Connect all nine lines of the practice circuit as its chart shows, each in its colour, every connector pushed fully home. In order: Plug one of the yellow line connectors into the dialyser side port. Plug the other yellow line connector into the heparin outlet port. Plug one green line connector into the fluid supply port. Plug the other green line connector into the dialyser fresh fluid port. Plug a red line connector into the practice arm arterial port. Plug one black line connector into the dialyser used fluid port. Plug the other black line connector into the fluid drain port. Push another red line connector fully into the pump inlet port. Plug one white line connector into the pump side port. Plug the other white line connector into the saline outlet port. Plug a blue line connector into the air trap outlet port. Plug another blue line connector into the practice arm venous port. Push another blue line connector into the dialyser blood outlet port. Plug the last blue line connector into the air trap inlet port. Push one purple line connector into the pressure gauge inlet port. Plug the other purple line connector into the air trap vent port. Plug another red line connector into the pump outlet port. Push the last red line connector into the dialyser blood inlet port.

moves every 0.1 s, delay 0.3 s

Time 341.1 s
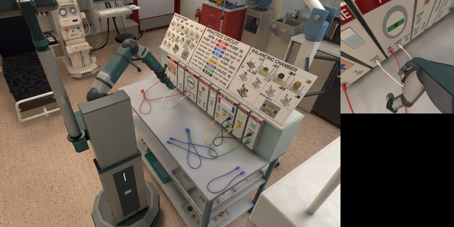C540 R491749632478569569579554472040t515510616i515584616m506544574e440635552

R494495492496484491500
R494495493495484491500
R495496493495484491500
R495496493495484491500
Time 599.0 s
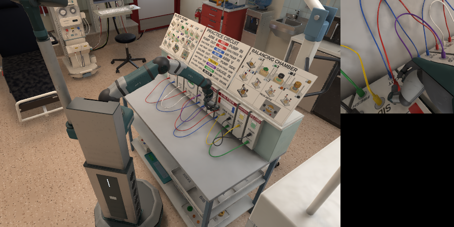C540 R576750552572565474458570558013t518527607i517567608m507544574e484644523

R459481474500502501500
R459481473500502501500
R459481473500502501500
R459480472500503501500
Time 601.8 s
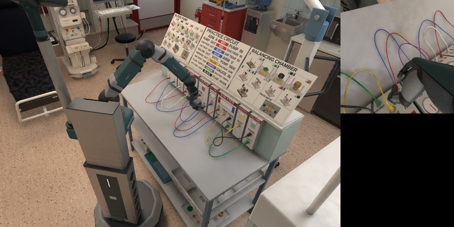C540 R558740540570565472459570559013t518527607i517567608m507544574e473627517

R535520523500498499500
R529518517
R524514510
R518510504
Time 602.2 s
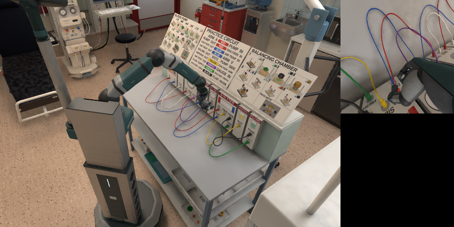C540 R572747549571565473458570558013t518527607i517567608m507544574e484643523

R513507501
hold
R502501500
R500500500500501500500
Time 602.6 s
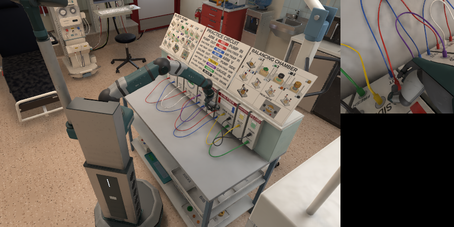C540 R581753553571565473458570557013t518527607i517567608m507544574e488653525

hold
hold
R500501502
R501501503
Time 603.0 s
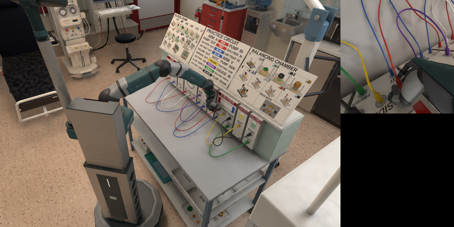C540 R582754553571565473458570558013t518527607i517567608m507544574e489654525

R501501503
hold
hold
hold
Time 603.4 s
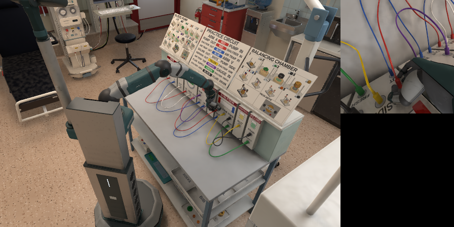C540 R583754554571565473458570558013t518527607i517567608m507544574e489655525

Rt500504500i501495500
hold
Rt500504500i501495500
Ri500495500
Ri500495500
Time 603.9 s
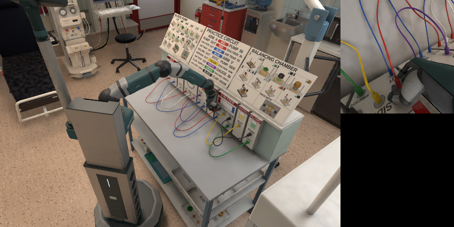C540 R583754554571565473458570558011t518529607i518565608m507544574e489655525

Rt500497499i501495500
Ri501495500
Ri500497500
Rt501508497i501494496m500500499
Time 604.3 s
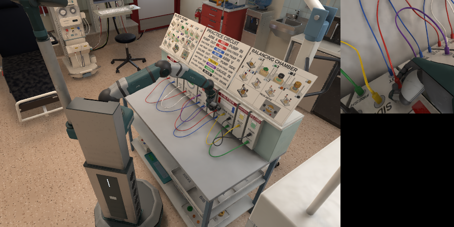C540 R583754554571565473458570558005t518531607i518559608m507544574e489655525

Rt501516494i502489492m500500497
Rt502520490i504485488
R500500500500500500500t502518491m500500497
R499500500t502518491i502483488m500500497
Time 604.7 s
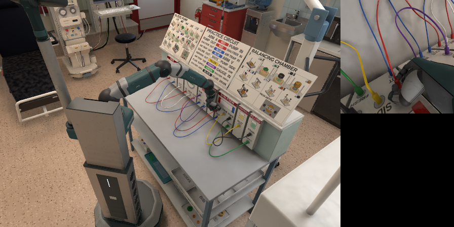C540 R583754554571565473458570558002t518532605i520555607m507544573e489655525

Rt502517492i504483489m500500497
Rt501513494i503486492m500500497
Rt501509496i502490495m500500497
R500500501t501506497i502492496m500500497
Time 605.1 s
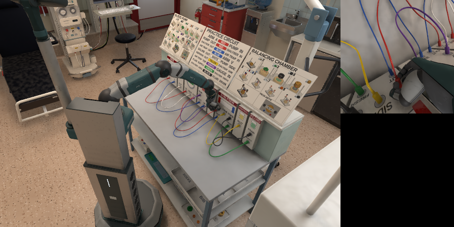C540 R583754554571565473458570558000t518535605i519555607m507544569e489655525

R502500502i502491495m500500497
R503500502m500500497
R504500502t500509495i501489493m500501498
R505500503t499511494i501488492
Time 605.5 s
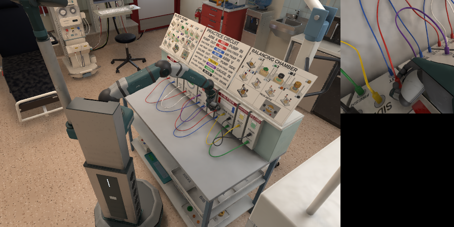C540 R583754554571565473458570558001t519534606i520556608m507544565e489655525

R505499503t500513493i502486491
R505499503t499515493i502485491
Rt500516491i503483490
Rt500517490i504483489
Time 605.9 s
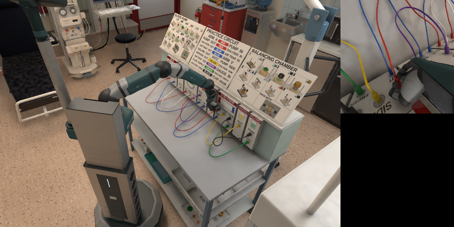C540 R584754554571565473458570558001t520534605i519555607m507545563e489656525

hold
hold
R503499501
R500499499
R499500498
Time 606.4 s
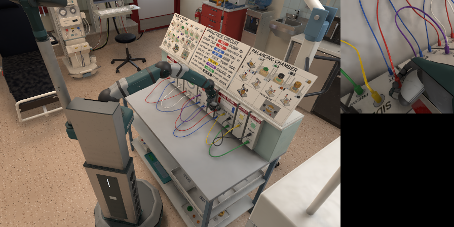C540 R584754554571565473458570558000t520535605i519555607m507545563e489657525

R498500498
R497500498
R497500499t500515491i503485490
R497500499t501517490i504483489
